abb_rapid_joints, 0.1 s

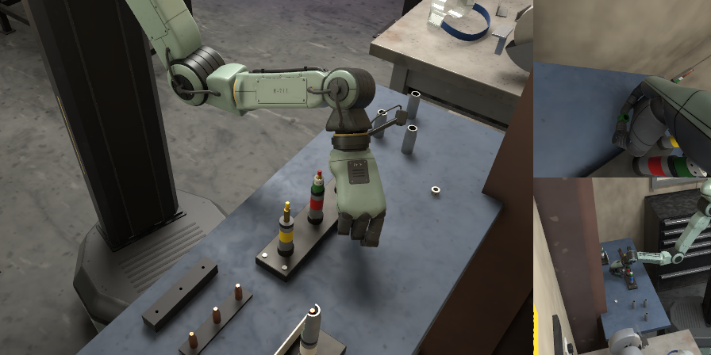R joints -21 25 87 -29 -87 48, 697 141 36, 0 -1 -100, 85 -52 1, 5, tips 22 38 128, 24 71 131, 8 53 77, -13 50 70. Torso joints 663. Base. Camera 1077 -351 767, -57 43 -70, 60 80 0
MoveAbsJ [-20.8,24.8,86.8,-28.9,-87.1,47.5], vmax, fine, tool0;
g_MoveTo 5.4;
Set_thumb [22.2,37.6,128.1];
Set_index [24.1,71.3,130.6];
Set_middle [8.4,52.9,77.5];
Set_ring [-13.4,49.8,69.7];
Set_torso [663.4];
Set_base [0.0,0.0,0.0];

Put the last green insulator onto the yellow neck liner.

MoveAbsJ [-20.2,25.9,93.3,-28.7,-93.1,42.5], vmax, fine, tool0;
g_MoveTo 0.0;
Set_thumb [22.9,42.3,126.4];
Set_index [25.1,65.8,128.1];
Set_middle [8.4,53.4,76.3];
Set_ring [-13.3,50.2,68.7];
